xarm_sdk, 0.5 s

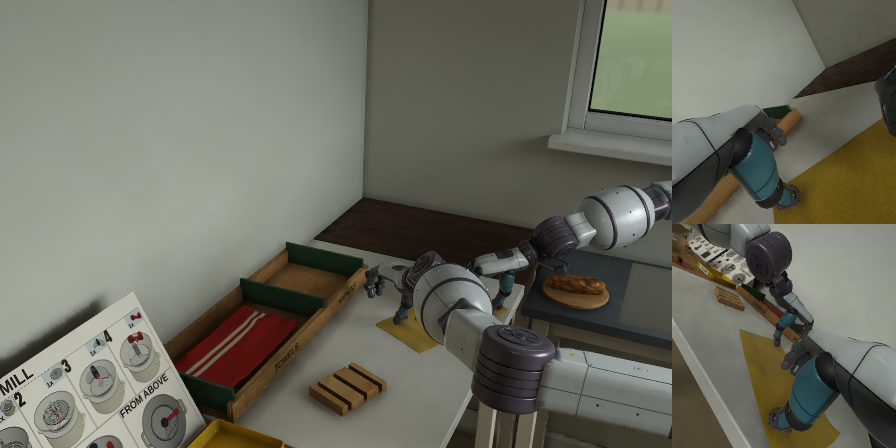R 794 -215 876, 30 18 -94, 80 49 35, 71, tips 20 13 153, 30 104 155, 5 104 154. L 980 -108 877, 31 -17 -94, -82 45 -35, 73, tips 21 -11 153, 30 -105 155, 6 -105 154. Base. Camera 339 1370 1803, 43 -81 -41, -88 -48 1
right.set_servo_cartesian([794.1, -215.3, 876.3, 159.6, 0.2, 121.2])
right.set_gripper_position(507)
right.move_thumb(20.2, 12.9, 152.8)
right.move_index(30.2, 104.3, 154.8)
right.move_middle(5.4, 104.2, 154.3)
left.set_servo_cartesian([979.9, -108.0, 877.2, -159.3, 0.0, -118.9])
left.set_gripper_position(524)
left.move_thumb(21.1, -11.0, 152.6)
left.move_index(29.8, -104.6, 154.7)
left.move_middle(5.8, -104.8, 154.3)
base.move(0.0, 0.0, 0.0)

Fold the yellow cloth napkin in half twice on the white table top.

right.set_servo_cartesian([785.0, -200.1, 874.2, 159.4, 0.2, 110.5])
right.set_gripper_position(528)
right.move_thumb(23.4, 10.0, 154.0)
right.move_index(30.1, 104.5, 154.4)
right.move_middle(5.5, 104.4, 154.4)
left.set_servo_cartesian([989.9, -133.7, 874.0, -159.2, -0.1, -129.4])
left.set_gripper_position(526)
left.move_thumb(23.1, -10.9, 153.5)
left.move_index(29.8, -104.8, 154.7)
left.move_middle(5.9, -105.0, 154.3)
base.move(-0.2, 0.0, 0.0)
